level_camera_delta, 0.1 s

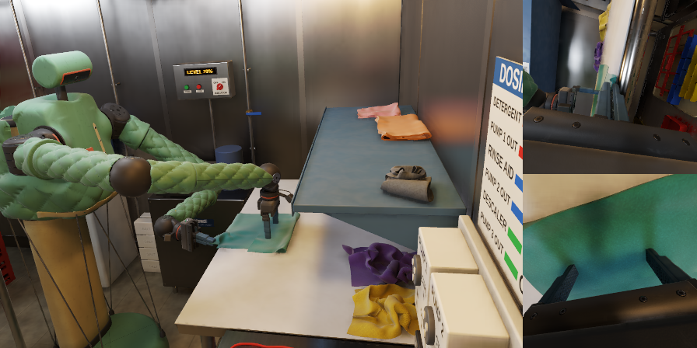R -17 732 1416, -1 100 0, -26 0 -97, 110. L -233 733 1342, 87 10 -48, -9 100 5, 2. Base. Camera 1646, -3 34 94, 100 8 0

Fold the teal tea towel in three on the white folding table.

R507506498500501499500 L505499498501500500498 B500500500
